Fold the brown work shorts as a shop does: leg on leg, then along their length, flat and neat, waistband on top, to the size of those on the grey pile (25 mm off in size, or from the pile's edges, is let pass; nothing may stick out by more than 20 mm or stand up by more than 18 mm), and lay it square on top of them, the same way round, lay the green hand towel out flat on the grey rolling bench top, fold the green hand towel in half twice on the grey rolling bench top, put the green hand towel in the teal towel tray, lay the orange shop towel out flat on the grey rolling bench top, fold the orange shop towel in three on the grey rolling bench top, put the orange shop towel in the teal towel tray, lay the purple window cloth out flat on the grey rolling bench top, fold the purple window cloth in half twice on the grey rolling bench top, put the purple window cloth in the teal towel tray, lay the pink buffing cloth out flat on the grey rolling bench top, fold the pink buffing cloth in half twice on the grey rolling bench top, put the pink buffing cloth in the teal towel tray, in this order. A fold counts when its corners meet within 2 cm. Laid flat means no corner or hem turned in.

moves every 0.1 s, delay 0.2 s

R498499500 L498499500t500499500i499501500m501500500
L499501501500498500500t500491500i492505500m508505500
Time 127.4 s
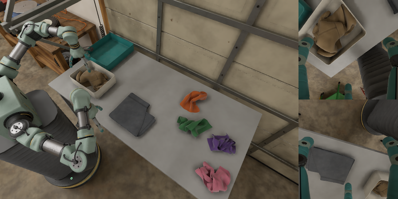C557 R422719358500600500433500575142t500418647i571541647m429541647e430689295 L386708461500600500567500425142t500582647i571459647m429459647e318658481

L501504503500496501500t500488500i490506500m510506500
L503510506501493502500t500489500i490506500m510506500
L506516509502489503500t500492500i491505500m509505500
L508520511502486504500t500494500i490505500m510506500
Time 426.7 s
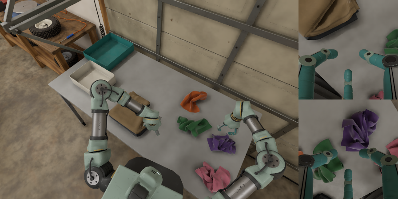C557 R619743358499600500464499407048t500468646i528516646m473516646e619674288 L513750362511597521563476574051t500534646i529484646m471483646e448657363

R495509513501493500500 L534504496508518499500e533501497
R496510513501493500500m498501500 L534504497508518498500
R495511513501494500500 L534503498508518498500
R495511512500494499500 L536503499508518499500
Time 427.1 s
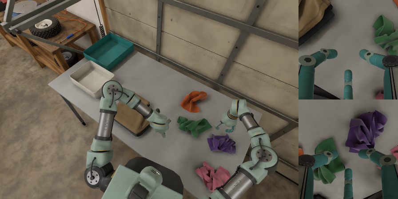C557 R618747363499600500472500404048t500468646i528516647m473516647e616677293 L526752361518594528578469554051t500534646i529483646m471483646e460657362

R495511512500493500500 L537505499508518499500
R495513512500493500500 L538506501508518500500
R495515513500493500500 L538507502509518500500e533508494
R494517512500493499500 L539508505510517501500
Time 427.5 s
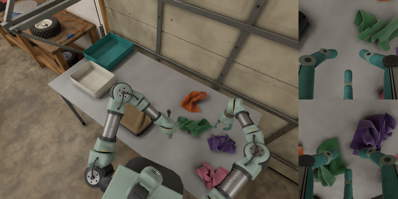C557 R616752368500600500480500402048t500468646i528516647m472516647e613680298 L541754361525591532588465532051t500534646i529483646m471483646e471659361

R494517512501493499500 L540510506511517501500
R494520513501493500500 L542515509512516501500
R494521514500493500500 L543519509512516501500
R495521514500493500500 L541520511511515501500
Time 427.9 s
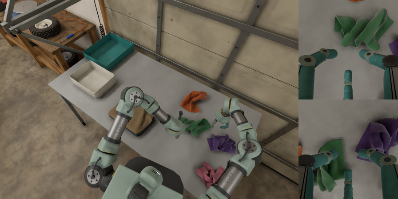C557 R615759373500600500489500401048t500468646i528516647m472516647e610686304 L556758364531587538593464507051t500534646i529483646m471483646e484663357

R495518512500494499500 L536519511510513501500
R496514509501495500500 L527515509508510501500
R497510507501496500500 L520510506506508500500e512523500
R498505503 L511505503
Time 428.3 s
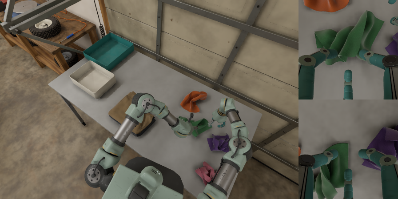C557 R614767378500600500497500400048t500468646i528516647m472516647e604692309 L570765368536583543593467487051t500534646i529483646m471483646e496671354

hold
hold
hold
L498499499500500500500
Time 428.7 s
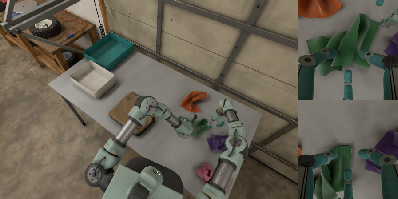C557 R613768380500600500499500400048t500468646i528516647m472516647e603694310 L573767369537582543593467483051t500534646i529483646m471483646e497674355

hold
R498499498
hold
R497500499 L498499500
R496501500 L497501502
R494505502 L495504503
R493508503 L494506504
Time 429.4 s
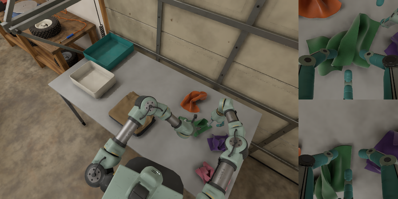C557 R613769380500600500499500400048t500468646i528516647m472516647e602695311 L573767369537582543593467483051t500534646i529483646m471483646e497675355

R493512504499500499500 L494506504
R495513503 L496505505
R495515501 L500504506
R496515500 L503502508
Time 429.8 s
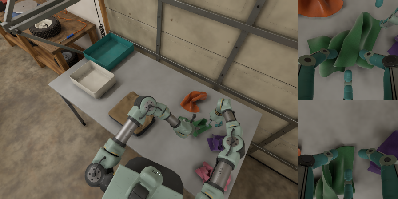C557 R612772381500600500499500400048t500468646i528516647m472516647e599698314 L572770371537582543593467483051t500534646i529483646m471483646e496677356

R497513499 L505501507
R498510498 L505500507
R498504498 L504500504
hold
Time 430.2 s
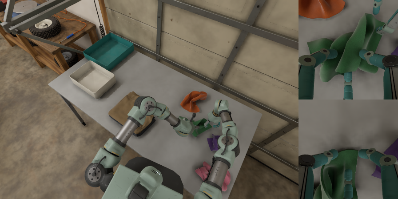C557 R611778382500600499499499400048t500468646i528516647m472516647e597702315 L573771374537582543593467483051t500534646i529483646m471483646e496678357

hold
hold
hold
hold
R498498496
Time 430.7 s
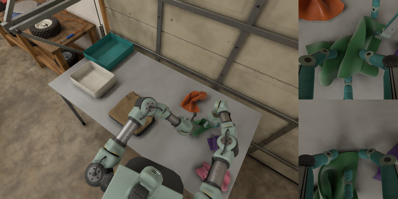C557 R611779382500600499499499400048t500468646i528516647m472516647e597703315 L574771375537582543593467483051t500534646i529483646m471483646e497679356

hold
R498498496
hold
hold
hold
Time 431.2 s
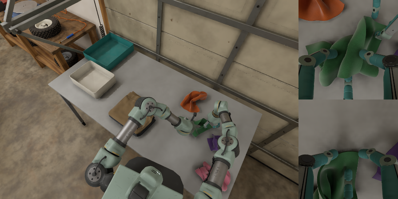C557 R611779382500600499499499400048t500468646i528516647m472516647e598702314 L574771375537582543593467483051t500534646i529483646m471483646e497679356

R498501498
R498503497
R498505497
R498504498
R498504498
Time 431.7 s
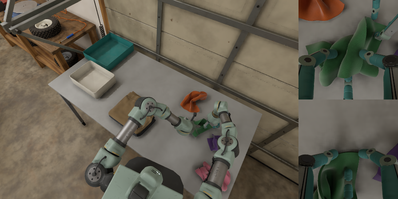C557 R611781382500600499499499400048t500468646i528516647m472516647e598703314 L574771375537582543593467483051t500534646i529483646m471483646e497679356

R498503498
hold
R498498498
hold
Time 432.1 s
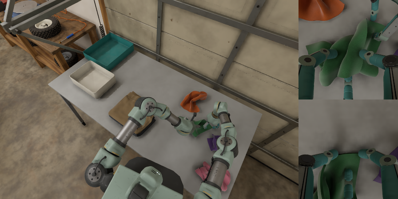C557 R611782382500600499499499400048t500468646i528516647m472517646e597704315 L574771375537582543593467483051t500534646i529483646m471483646e497679356

Rm499499501
hold
hold
hold
Rt500505500i495497500m504497500 L498498499t500495500i496502500m504502500
